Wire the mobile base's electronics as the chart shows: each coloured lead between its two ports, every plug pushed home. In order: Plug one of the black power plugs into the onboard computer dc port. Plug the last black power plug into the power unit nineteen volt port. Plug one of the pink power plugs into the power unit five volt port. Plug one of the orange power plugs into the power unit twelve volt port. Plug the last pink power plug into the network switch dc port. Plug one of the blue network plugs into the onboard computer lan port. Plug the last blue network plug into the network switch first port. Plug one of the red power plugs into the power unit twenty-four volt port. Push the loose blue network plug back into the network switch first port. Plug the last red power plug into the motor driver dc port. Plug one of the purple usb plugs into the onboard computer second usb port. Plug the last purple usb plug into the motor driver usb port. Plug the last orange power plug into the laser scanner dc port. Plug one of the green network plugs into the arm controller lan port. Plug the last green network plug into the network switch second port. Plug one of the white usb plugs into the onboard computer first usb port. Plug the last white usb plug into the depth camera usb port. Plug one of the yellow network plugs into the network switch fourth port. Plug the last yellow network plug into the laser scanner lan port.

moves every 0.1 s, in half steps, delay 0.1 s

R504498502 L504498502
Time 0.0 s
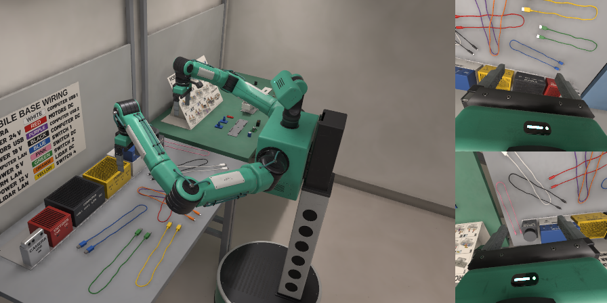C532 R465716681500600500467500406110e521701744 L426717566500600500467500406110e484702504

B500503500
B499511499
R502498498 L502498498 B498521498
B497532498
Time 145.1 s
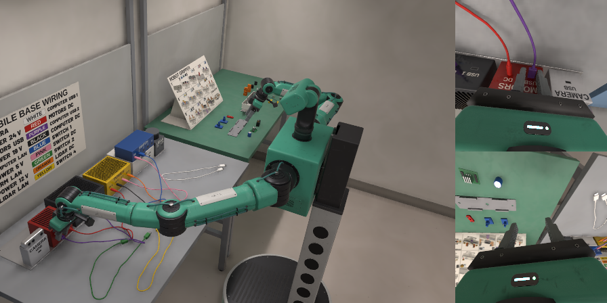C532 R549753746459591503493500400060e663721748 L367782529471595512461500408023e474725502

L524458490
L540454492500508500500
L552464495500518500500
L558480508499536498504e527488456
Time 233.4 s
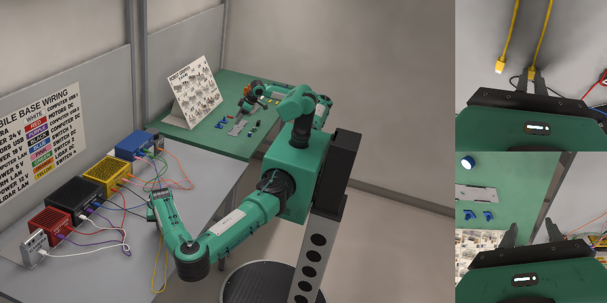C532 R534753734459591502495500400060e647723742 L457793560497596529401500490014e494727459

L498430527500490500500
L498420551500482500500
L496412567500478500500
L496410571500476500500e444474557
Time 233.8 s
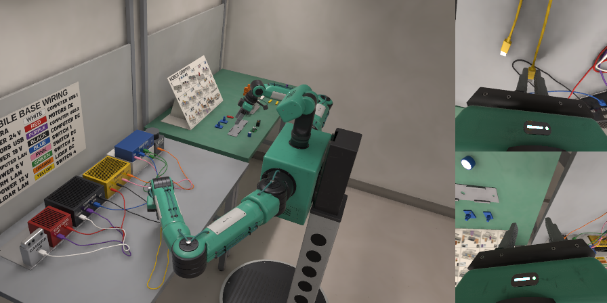C532 R534752734459591502495500400060e647723742 L457780566495596529402500483014e491725462

L494410572501474502500e446466562
L494414572501474502500
L493424579500474500500
L491434591502472499500
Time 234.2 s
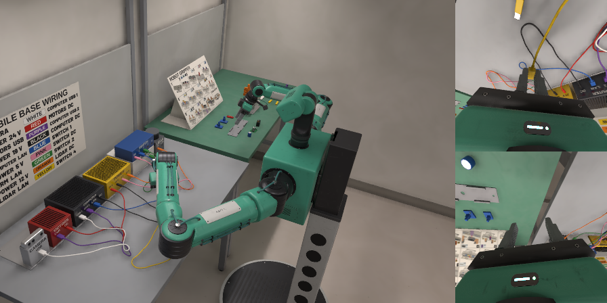C532 R534753734459591502495500400060e647723742 L455762581489595528406499465014e479719475

L491456602502472499500
L492476608501474502500e450474611
L492492612501474502500e456476617
L492496612501474502500
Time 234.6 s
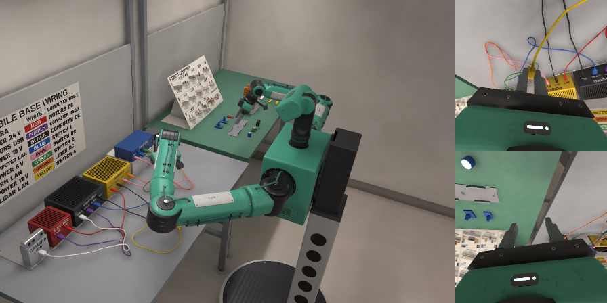C532 R534753734459591502495500400060e647723742 L453752602484596525415500447014e468713496

L493498610501476502500
L491496611503476501500
L491498611503474501500
L490500609501474502500e496488622
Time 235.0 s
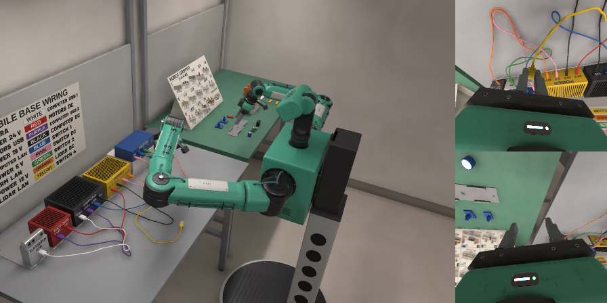C532 R534753735459591502495500400060e647723742 L451751626480595522426500432014e461709521

L492500608501476502500e504488620
L491502611503476501500e511492622
L490512609503474501500
L489522605501474502500
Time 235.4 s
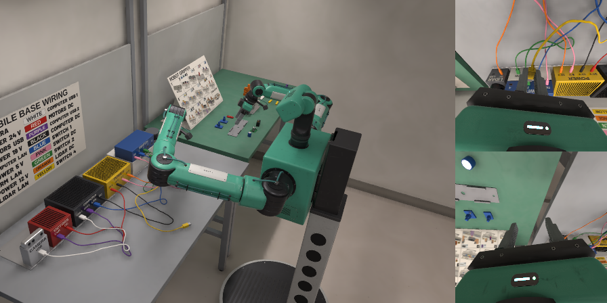C532 R534753735459591502495500400060e647723742 L449752650476595518440500420014e461707547

L489538601501474502500
L486548593503476501500
L474550572503482501500
L462544549501488502500
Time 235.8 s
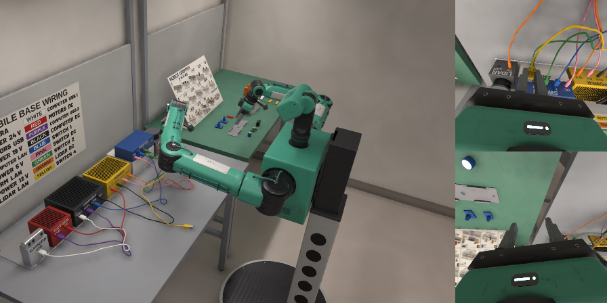C532 R534753735459591502495500400060e647723742 L446759672473595513457500410014e467711571

L462536527e522518545
L467526514
L480512504
L492504497
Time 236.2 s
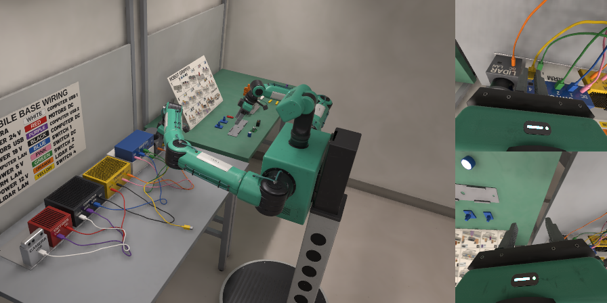C532 R534753735459591502495500400060e647723742 L439767680472595511462500408014e472715582

hold
hold
hold
L501498497
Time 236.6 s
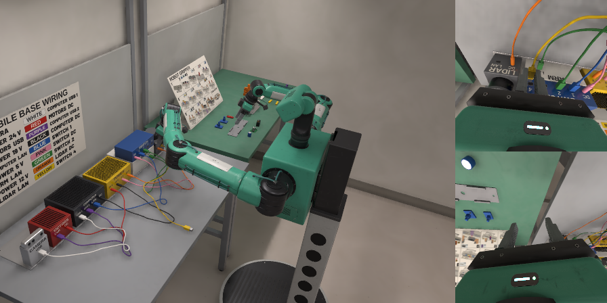C532 R534753734459591502495500400060e647723742 L438767680472595512461500408014e472715582

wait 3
L491498495
L482498493503500501500
L479498496
L483498501501500502500
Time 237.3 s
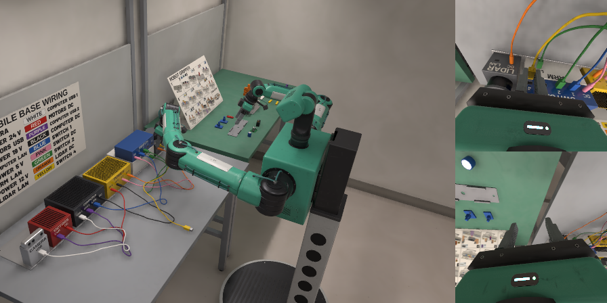C532 R534753735459591502495500400060e647723742 L436767680472595512461500408014e472715581

L485496506
L485496506
L483496505502500504500
L481496506
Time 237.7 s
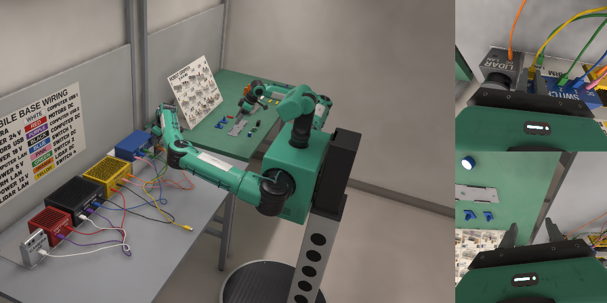C532 R534753735459591502495500400060e647723742 L432768681472595512461500408014e473716584

hold
hold
hold
L491496499
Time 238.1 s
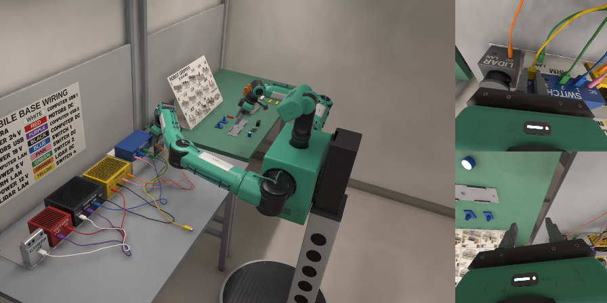C532 R535753734459591502495500400060e647723742 L431768681471595512461500408014e474717586

hold
hold
L488496503
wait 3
L493496499
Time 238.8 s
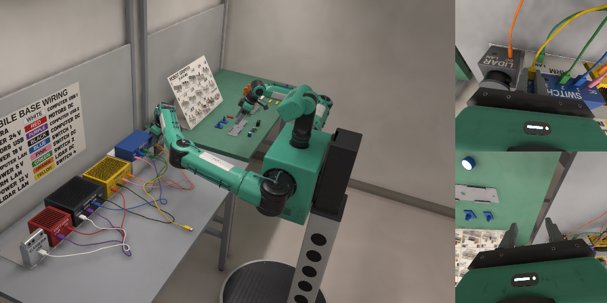C532 R535752734459591502495500400060e647723742 L431768681472595511461499408014e474717586

L498496496503500503500
L504496494
L508496492501500502500
hold
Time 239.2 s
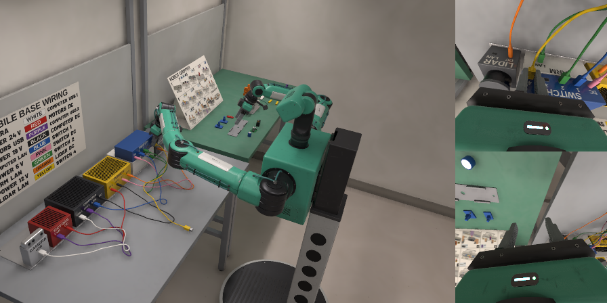C532 R534753735459591502495500400060e647723742 L431768681471595512461500408014e473716585

hold
L508496492499500498515
L508494492499500498503
L504494494500500500496
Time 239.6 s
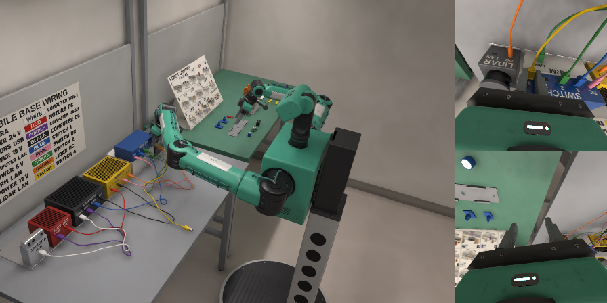C532 R534753735459591502495500400060e647723742 L431768681471595513461500408026e472716584

L501494497
L503492497
L512474493
R501498493500498500503 L522458484
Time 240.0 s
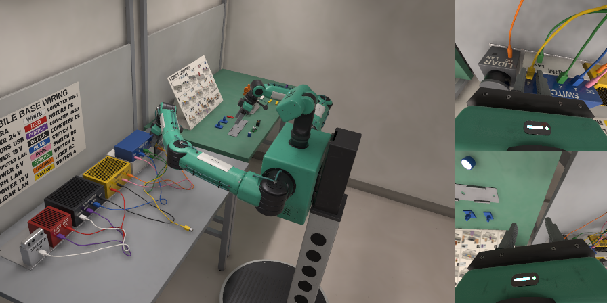C532 R534753735459591502495500400060e647723742 L432767681471595512461500408022e472716583

R494500472500488500500 L530454470e487470469
R485502445500474500494 L533462449500502500504
R473506412501456497500 L524476418500504500500
R466510386501442497492 L514490390500506500503
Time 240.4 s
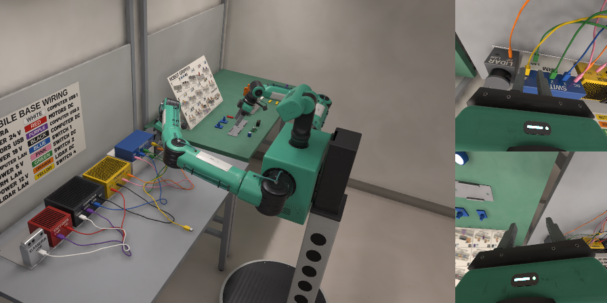C532 R533753729459591498504500400063e645722743 L438759675470595513460500408026e469710576

R460512371501436497500 L507496373501508502500e462496371
R462512371501434497500 L508496371501510502504e471496371
R464512372501434497500 L510494372500508500500e481500373
R467512373501434497496 L508496372500508500503e489504374
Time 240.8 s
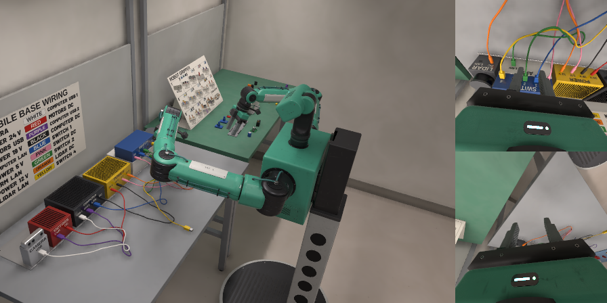C532 R525756704466592482547500412055e630715747 L440757651469594515455500411033e461709549

R466512371501434497500 L507496371500508500500e499502370
R466510371502434499500 L508496371500508500503
R465510373502434499500e356466488 L507496371501508502500
R464512376502434499496e348472476 L508496371501508502504
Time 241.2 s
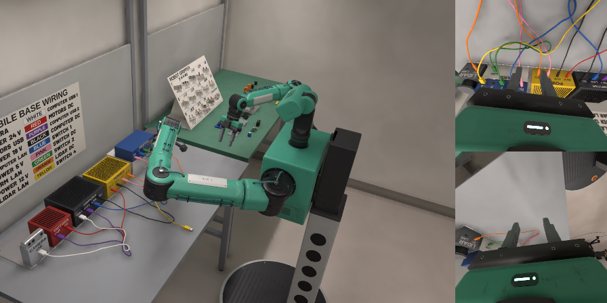C532 R518759678480593470583500444051e605708749 L442756625469594518450500413039e461709522

R464512376502434499500e345480464 L508496371500510500500
R466512375502434499500e343486450 L508496371500510500503
R465512378503434501500e349490438 L506496371501508502500
R465512378501434502496e352502424 L506494373501508502503
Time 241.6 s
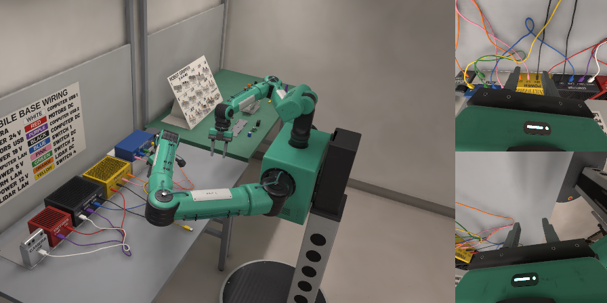C532 R510762652497594466599500489047e572702741 L443756598469593520444500417046e468711495

R465512378501434502500e358508413 L508492372501508502500
R466512380503436501500e367512403 L508492372501508502504
R466512384503436501500e377516392 L509492374501508502500
R466514384501436502496e389518382 L510492376500508500503
